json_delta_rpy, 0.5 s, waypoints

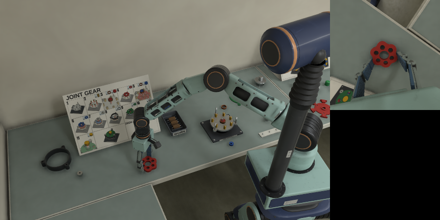R 287 561 20, 1 1 -100, -85 53 0, 80. Base. Camera -697 600 1224, 73 -10 -67, -16 -99 -2

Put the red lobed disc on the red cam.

{"arm": {"position": {"x": 10.4, "y": -25.0, "z": 65.9}, "rotation": {"roll": 0.1, "pitch": -0.2, "yaw": 0.9}, "grip": 0.50}}
